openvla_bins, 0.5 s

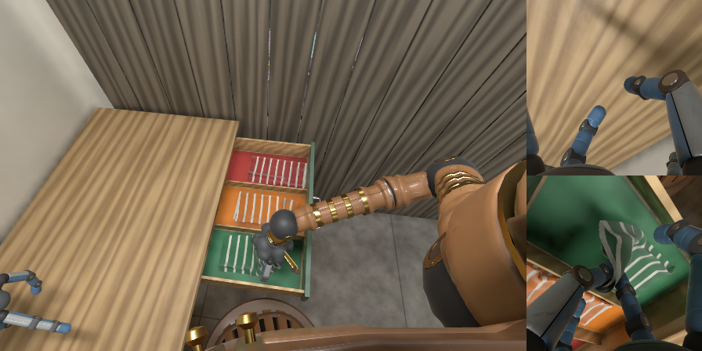R 11 278 932, -16 52 84, -98 -21 -6, 0, tips 0 -11 182, 80 0 179, 0 10 183, -80 0 179. L -616 330 668, 2 42 91, -37 85 -38, 44, tips 0 32 179, 146 0 157, 0 -32 179, -146 0 157. Base. Head -15 57. Camera 1739, 0 -54 -84

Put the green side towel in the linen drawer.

132 130 129 128 127 129 0 128 128 128 128 128 128 128 128 128 128 128 128 128 128 128 128 128 128 57 128 128 128 128 128 128 128 128 128 128 128 128 128 128 128 128 128
